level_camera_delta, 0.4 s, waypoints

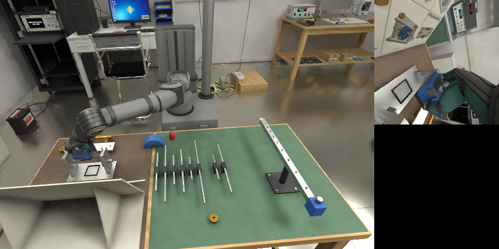R -383 516 545, -1 89 46, -100 2 -7, 34, tips 13 15 105, 18 61 105, 4 62 105. Base. Camera 637, -1 60 80, 100 2 0

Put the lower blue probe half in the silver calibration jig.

R499552500507500496485t503529492i499482495m500488496 B500500500
